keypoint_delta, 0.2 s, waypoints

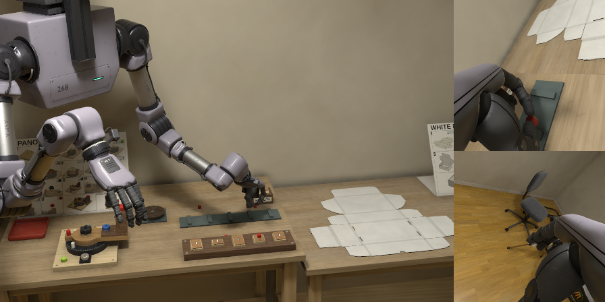R -254 637 1182, 0 100 0, 76 0 -65, 96, tips 15 -12 123, 26 105 124, 5 106 125, -16 106 122, -40 102 103. L 79 972 1816, 0 100 0, -57 0 -82, 1, tips 14 -34 108, 22 -56 110, 5 -44 64, -12 -42 57, -28 -40 52. Base. Camera 1879, -1 38 92, 100 2 0

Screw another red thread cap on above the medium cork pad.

R500500500500500500500500500 L540501419501499505499499494t502497499i500504498m500500503r500500501l500500501 B500500500
